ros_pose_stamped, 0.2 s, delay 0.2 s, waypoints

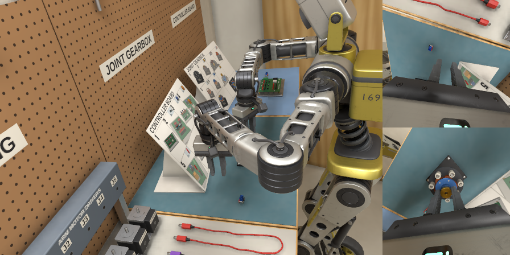R 303 107 115, 0 0 -100, 32 95 0, 25. L 310 360 132, 0 0 -100, 96 26 0, 24. Base. Camera -72 987 728, 50 -70 -50, -86 -49 -18
right_pose: {position: {x: 0.3034, y: 0.1066, z: 0.1155}, orientation: {x: 0.161, y: 0.987, z: 0.002, w: 0.001}}
right_gripper: {position: 0.0254}
left_pose: {position: {x: 0.3104, y: 0.3599, z: 0.1317}, orientation: {x: 0.607, y: 0.795, z: -0.001, w: 0.001}}
left_gripper: {position: 0.0235}
base: {forward: 0.0000, left: 0.0000, turn_left: 0.000}

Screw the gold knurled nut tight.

right_pose: {position: {x: 0.3034, y: 0.1066, z: 0.1155}, orientation: {x: 0.408, y: 0.913, z: 0.001, w: 0.003}}
right_gripper: {position: 0.0000}
left_pose: {position: {x: 0.3107, y: 0.3591, z: 0.1322}, orientation: {x: 0.610, y: 0.792, z: 0.000, w: 0.002}}
base: {forward: 0.0000, left: 0.0001, turn_left: 0.000}
